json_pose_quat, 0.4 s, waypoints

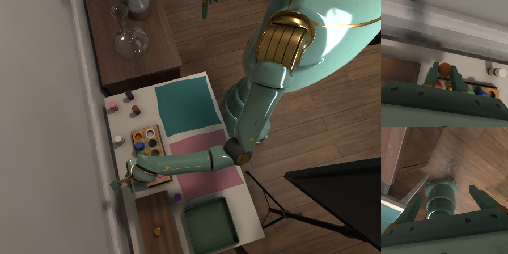R 391 -128 961, 0 0 -100, 0 -100 0, 110. L 296 725 921, 36 36 -86, 70 -71 -1, 28. Base. Camera 81 637 1738, 13 -25 -96, -88 -48 0
{"right": {"position": [0.391, -0.128, 0.961], "rotation": [0.000, 1.000, 0.000, -0.001], "gripper": 0.110}, "left": {"position": [0.296, 0.725, 0.921], "rotation": [0.102, -0.893, -0.366, -0.242], "gripper": 0.028}, "base": [0.000, 0.000, 0.000]}

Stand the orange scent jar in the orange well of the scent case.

{"left": {"position": [0.326, 0.668, 0.944], "rotation": [0.101, -0.893, -0.366, -0.241], "gripper": 0.019}}
